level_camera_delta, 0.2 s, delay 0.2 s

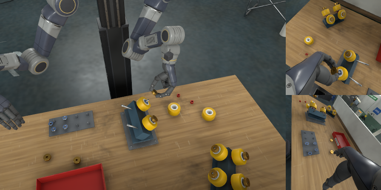R -515 717 506, 0 100 0, 86 0 -51, 96, tips 15 -12 123, 21 106 124, 4 106 125, -13 107 122, -28 104 102. L 51 696 613, -66 73 -16, -73 -58 36, 21, tips 15 -29 124, 23 -63 125, 6 -66 125, -10 -43 55, -22 -42 51. Base. Camera 870, 0 76 65, 100 0 0

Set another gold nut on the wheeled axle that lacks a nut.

R500500500 L494527501501496502486t500485496i499506499m500509497r500500500l500500500 B500500500
